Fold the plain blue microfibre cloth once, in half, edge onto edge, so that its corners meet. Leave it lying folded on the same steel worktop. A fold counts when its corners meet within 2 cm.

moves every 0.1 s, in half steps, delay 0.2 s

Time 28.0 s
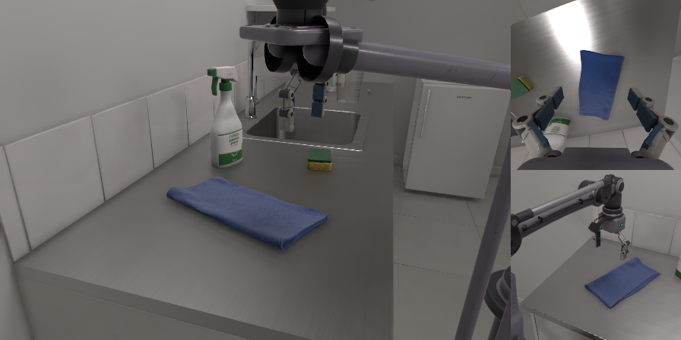C523 R522544421500600499444499417106

hold
hold
hold
hold
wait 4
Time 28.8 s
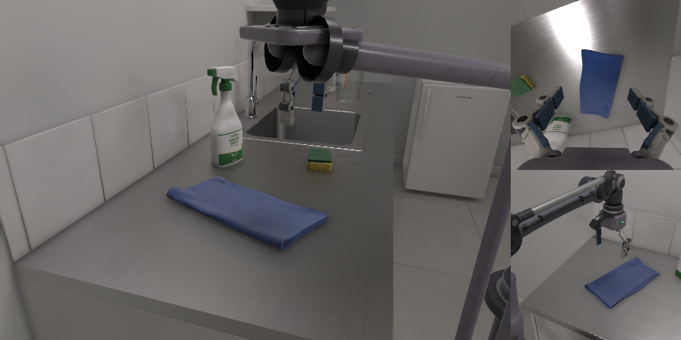C523 R522544421500600500444500417106

hold
hold
hold
hold
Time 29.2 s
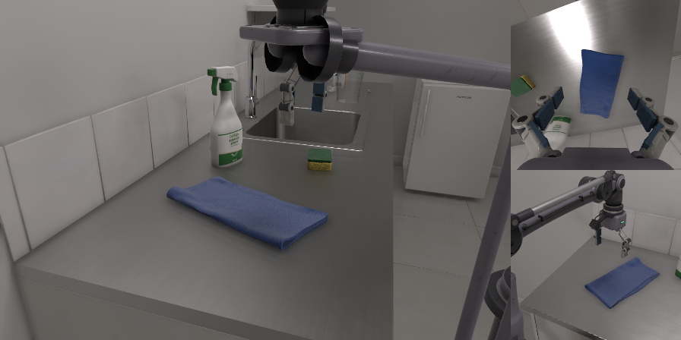C523 R522544421500600500444500417106

hold
hold
hold
hold
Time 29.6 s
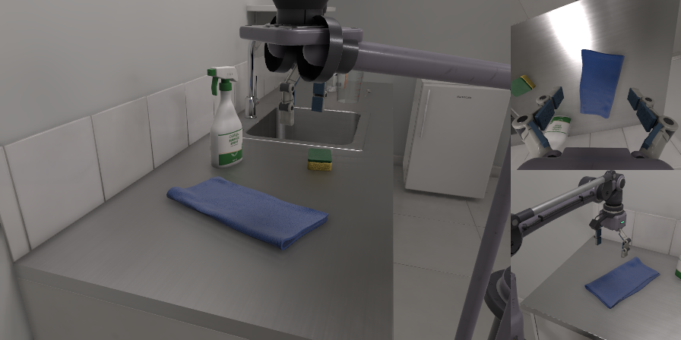C523 R522544421500600500444500417106

done
